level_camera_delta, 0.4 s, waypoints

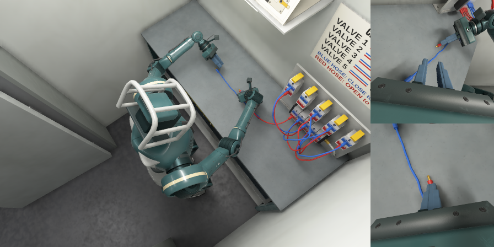R 173 1368 673, -19 81 55, 94 -1 34, 0. L 50 1291 828, 61 55 -57, -33 -47 -82, 21. Base. Camera 1393, -12 93 34, 99 12 0

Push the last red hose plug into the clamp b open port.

R500496499498500500522 L501501501500500500500 B500500500
